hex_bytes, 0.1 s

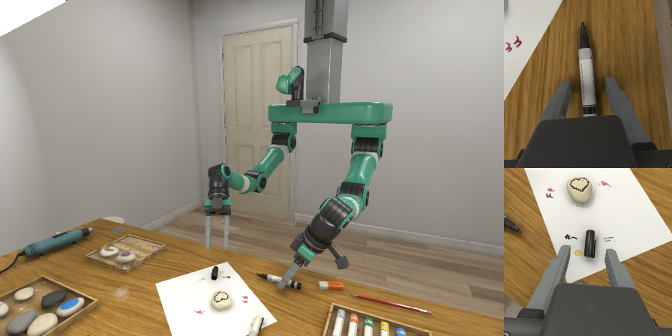R -110 394 731, 2 73 -68, -100 0 -4, 42. L 84 452 644, -46 87 20, 44 3 90, 42. Base. Camera 468, 0 22 98, 100 1 0

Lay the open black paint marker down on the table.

800800800800800800785800800800800800800793800800800
